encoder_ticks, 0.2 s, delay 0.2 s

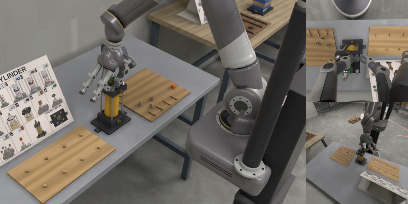R joints -13 24 -6 111 -11 53 -95, 557 63 221, 0 -1 -100, 7 100 -1, 12, tips 0 -19 176, 30 125 157, 0 16 178, -30 125 157. Torso joints 830. Base. Camera -253 967 1101, 44 -65 -62, -78 -62 10
1905,2323,1980,3305,1922,2652,968,12,0,-19,176,30,125,157,0,16,178,-30,125,157,830,0,0,2048

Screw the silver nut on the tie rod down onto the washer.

1809,2333,1862,3301,1990,2663,1433,0,0,-5,170,30,117,163,0,-4,169,-30,117,163,830,0,0,2048
